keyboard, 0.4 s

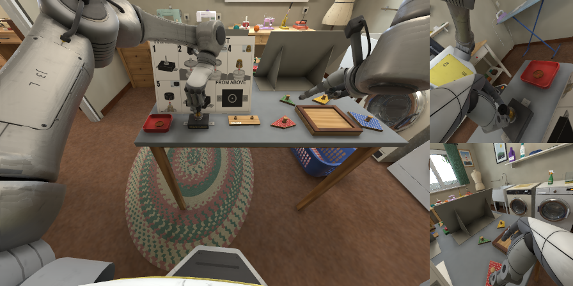R 299 201 407, -30 71 64, 91 1 42, 50, tips 11 5 134, 16 97 136, 6 47 80, -11 43 71. L -68 300 478, 1 100 0, 42 -1 91, 10, tips 15 -32 134, 16 -69 135, 8 -47 69, -11 -45 61. Base. Head 5 46. Camera 1180, 0 72 69, 100 0 0

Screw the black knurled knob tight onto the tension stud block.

R> x1 L> d1 s1 k1 e45 x10 middle -1 -1 0 ring -1 -2 -1
